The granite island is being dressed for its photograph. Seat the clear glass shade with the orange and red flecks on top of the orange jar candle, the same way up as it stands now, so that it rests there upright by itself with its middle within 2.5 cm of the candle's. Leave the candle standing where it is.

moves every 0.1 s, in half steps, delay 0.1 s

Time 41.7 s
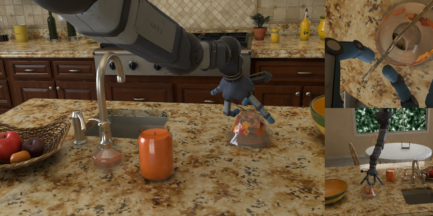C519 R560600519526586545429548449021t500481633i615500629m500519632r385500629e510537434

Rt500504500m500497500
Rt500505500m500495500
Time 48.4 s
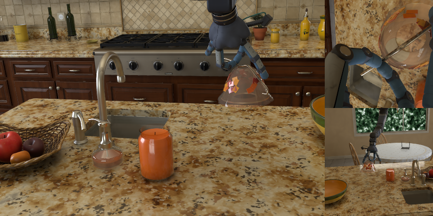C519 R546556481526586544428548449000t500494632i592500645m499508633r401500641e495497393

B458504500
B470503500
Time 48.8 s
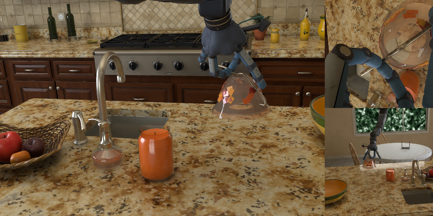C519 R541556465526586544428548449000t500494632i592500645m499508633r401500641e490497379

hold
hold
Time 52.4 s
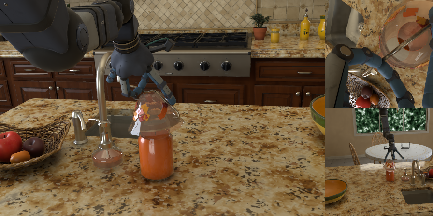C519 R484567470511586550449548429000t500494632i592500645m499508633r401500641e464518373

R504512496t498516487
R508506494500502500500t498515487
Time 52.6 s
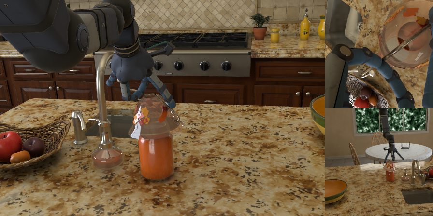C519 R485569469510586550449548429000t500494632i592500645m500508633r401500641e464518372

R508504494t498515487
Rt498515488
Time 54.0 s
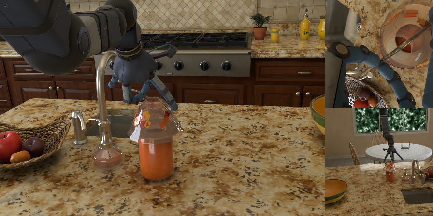C519 R486570468511586550448548429010t500487632i594500643m499513632r399500640e465519372

Rt500489500i515500491m501510500r488500491
Rt500495500i511500492m500506500
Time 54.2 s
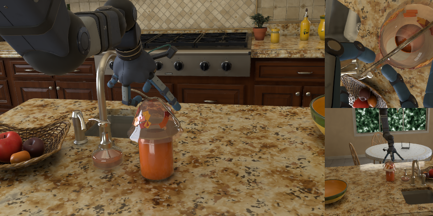C519 R486570469511586550448548429022t500480632i603500638m500519632r397500639e465519372

hold
hold
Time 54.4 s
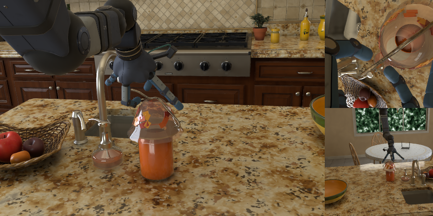C519 R486570469511586550448548429029t500477632i610500633m500523632r389500633e465519372

Ri504500496r496500496
R500492494
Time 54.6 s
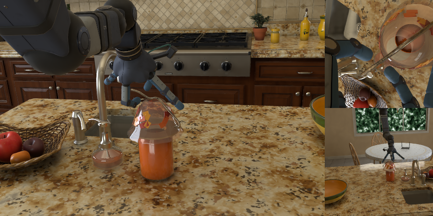C519 R486570469511586550448548429030t500477632i611500633m500523632r388500632e465519372

R498476486i504500496
R494462476502500500500t500496500i502500498m500504500r496500496
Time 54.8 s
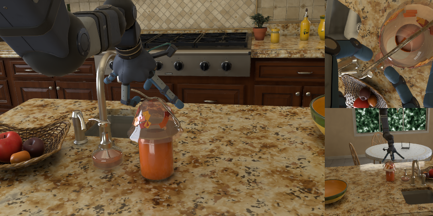C519 R486568467511586550448548429030t500477632i610500633m500523632r389500632e464520371

R492452470508500498500t500493500m500507500r496500496
R492448466514500496500t500490502m500510502
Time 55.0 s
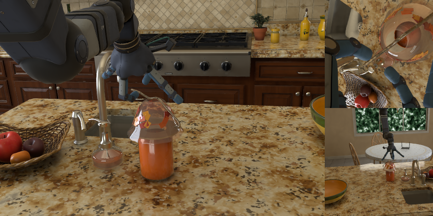C519 R485562464511584553449550431036t500474632i609500634m500526632r389500632e464523367

R492448466522500494500t500490506i505500495m500511506
R494452470524500494500t500492506m500509507
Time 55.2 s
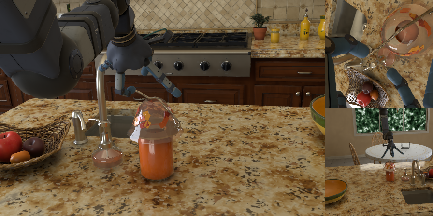C519 R484558462513581557449555433045t500469633i609500634m500530634r389500633e463525365

R494458472522500496500t500496504
R496466482516500498500r496500496
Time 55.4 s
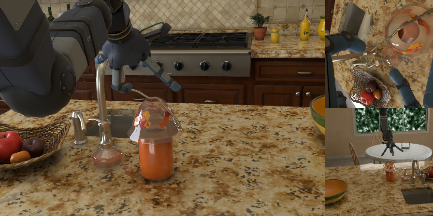C519 R483552458514574565451563440058t500463638i610500634m500537639r389500633e461530356

R498484490t500499501
Rt500499500
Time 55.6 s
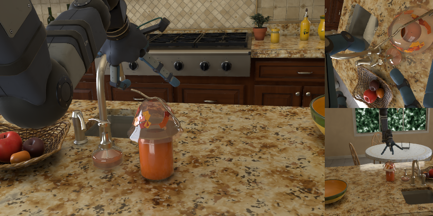C519 R483549457515572568451565442059t500463639i610500633m500538640r389500633e461531354

hold
Rr496500496
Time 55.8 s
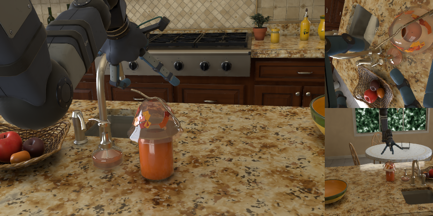C519 R483549457515572567451564442059t500462639i610500633m500538640r390500633e461531354

Rt500500501
hold
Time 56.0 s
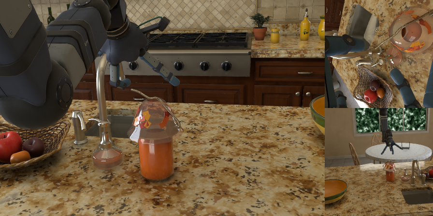C519 R483549457515572567451564442059t500462639i610500633m500538640r390500633e461531354

hold
Rr496500496
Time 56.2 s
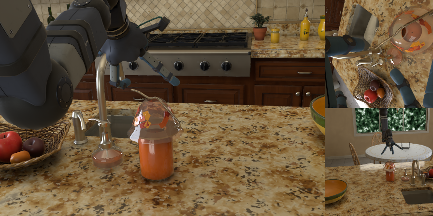C519 R483549457515572567451564442059t500462640i610500633m500538640r390500633e461531354

hold
hold
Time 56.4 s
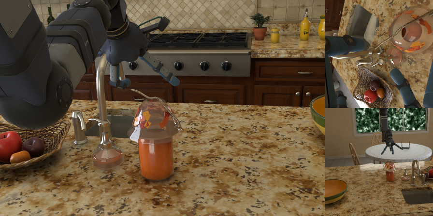C519 R483549457515572567451564442059t500462640i610500633m500538640r390500633e461531354

hold
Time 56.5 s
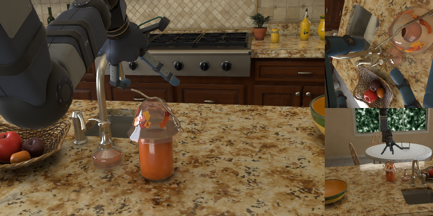C519 R483549457515572567451564442059t500462640i610500633m500538640r390500633e461531354

Rr496500496
hold
hold
hold
Rr496500496
hold
hold
hold
Rr496500496
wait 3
Rr496500497
hold
hold
Rr496500496
hold
Rr496500497
Rr498500498
Rr496500497
hold
Rr499500499
done
